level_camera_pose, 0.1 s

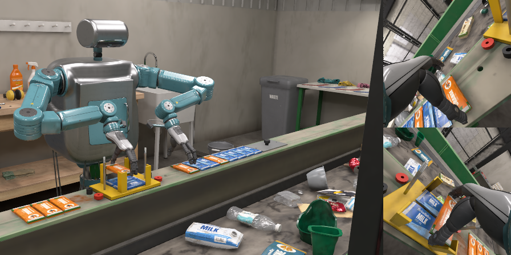R -233 517 1482, -5 100 -7, 71 -2 -71, 96, tips 15 -19 119, 21 112 120, 4 112 122. L -28 541 1693, 8 100 4, -67 2 74, 96, tips 15 26 114, 21 -120 115, 4 -120 116. Base. Camera 593, 1 23 97, 100 -3 0
R442629621495600493571498429096t500500500i500500500m500500500 L493635673508600504433502574096t500500500i500500500m500500500 B500500500

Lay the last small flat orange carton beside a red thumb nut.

R442617620495600493571498430096t500503501i500495502m500497501 L487624667508600503450502586096t500500501
